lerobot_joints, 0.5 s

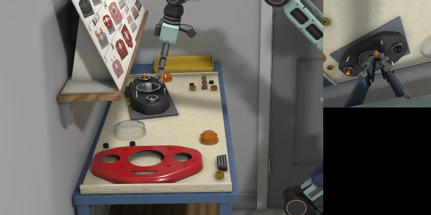R joints 1 37 -22 67 19 66 -23, 669 -139 150, 25 0 -97, 0 100 0, 13. Torso joints 230. Base. Camera 524 1719 809, 7 -91 -40, -100 -6 -5
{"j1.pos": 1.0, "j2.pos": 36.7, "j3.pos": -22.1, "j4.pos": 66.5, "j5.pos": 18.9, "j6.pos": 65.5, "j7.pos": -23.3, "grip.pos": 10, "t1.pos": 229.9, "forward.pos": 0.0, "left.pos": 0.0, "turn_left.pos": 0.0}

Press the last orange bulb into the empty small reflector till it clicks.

{"j1.pos": -6.2, "j2.pos": 40.8, "j3.pos": -23.3, "j4.pos": 64.6, "j5.pos": 19.7, "j6.pos": 63.2, "j7.pos": -16.7, "grip.pos": 5, "t1.pos": 230.6, "forward.pos": 0.0, "left.pos": 0.0, "turn_left.pos": 0.0}
